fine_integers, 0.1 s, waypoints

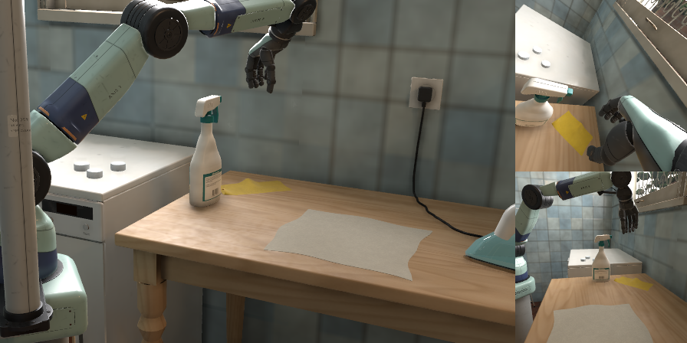R 288 -607 298, 3 -6 -100, 98 18 2, 60, tips 16 12 125, 21 87 125, 4 88 125, -12 88 122, -28 90 109. Camera -1139 32 489, 88 -39 -26, -40 -92 4
28759,-60667,29786,19679,23716,-397,6003,1551,1222,12461,2088,8652,12549,414,8798,12504,-1232,8799,12185,-2782,8984,10903

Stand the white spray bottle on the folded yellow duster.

29310,-54367,32786,16954,25997,-224,6490,1545,778,12456,2089,8671,12549,413,8680,12505,-1237,8839,12187,-2790,9022,10879
